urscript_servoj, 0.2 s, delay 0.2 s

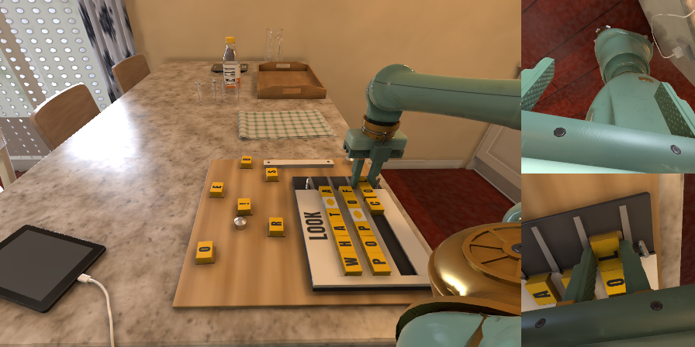R joints 70 108 -64 109 129 -101 -102, 318 -561 46, 1 0 -100, -70 -72 -1, 26. L joints 148 46 -86 113 -96 140 -156, 320 189 315, 0 0 -100, 0 -100 0, 110. Torso joints 274. Base. Head -45 36. Camera 154 -62 405, 57 -57 -59, -71 -71 0
servoj([1.2149, 1.8828, -1.1136, 1.9000, 2.2497, -1.7631, -1.7778]) # right
rq_move(194) # right
servoj([2.5788, 0.7949, -1.5025, 1.9805, -1.6715, 2.4361, -2.7262]) # left
rq_move(0) # left
set_torso([0.274])
set_base([0.000, 0.000, 0.0000])
set_head([-0.7852, 0.6284])

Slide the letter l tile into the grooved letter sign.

servoj([1.2196, 1.9621, -1.1465, 2.0280, 2.2378, -1.7014, -1.7551]) # right
rq_move(255) # right
servoj([2.5797, 0.7940, -1.5024, 1.9794, -1.6717, 2.4365, -2.7265]) # left
set_base([0.000, 0.000, -0.0001])
